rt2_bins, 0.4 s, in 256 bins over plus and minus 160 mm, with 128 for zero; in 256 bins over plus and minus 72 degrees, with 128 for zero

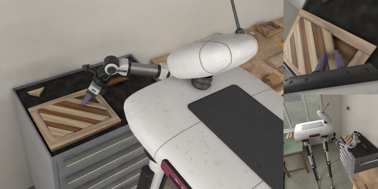R 680 81 45, 20 44 -88, 70 -69 -18, 26. Base. Camera -194 521 978, 56 -49 -67, -57 -81 12

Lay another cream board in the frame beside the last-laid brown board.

0 128 128 128 128 128 128 162 128 128 128
